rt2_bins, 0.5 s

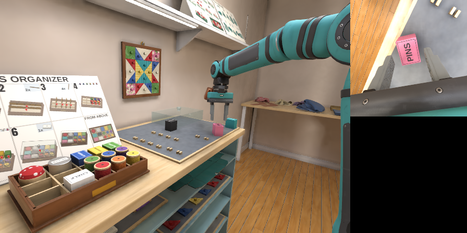R 401 -525 941, -4 12 -99, 94 33 0, 52. Camera 365 355 1136, 27 -94 -22, -96 -28 4

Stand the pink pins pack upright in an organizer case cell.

0 128 129 128 128 128 128 134
